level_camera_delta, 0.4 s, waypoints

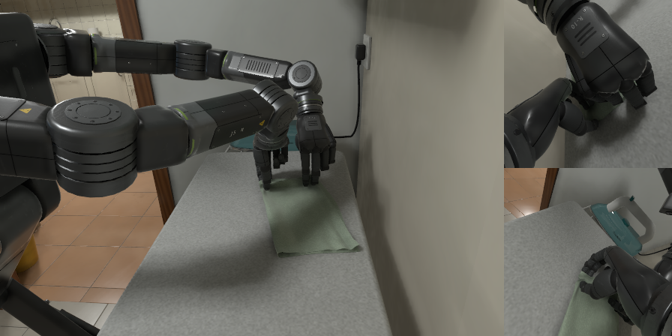R 4 360 704, 1 100 -1, -5 1 100, 15, tips 15 31 124, 24 63 125, 6 59 125, -10 40 66, -21 39 60. L 99 360 707, 0 100 -2, -5 2 100, 27, tips 15 -18 125, 24 -61 125, 6 -59 125, -10 -40 66, -21 -39 60. Camera 1254, -3 42 91, 100 7 0

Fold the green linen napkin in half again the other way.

R501505493500500500488t500505500i500492500m500492500r500500500l500500500 L500505492499500500483t500490500i500508500m500508500r500500500l500500500
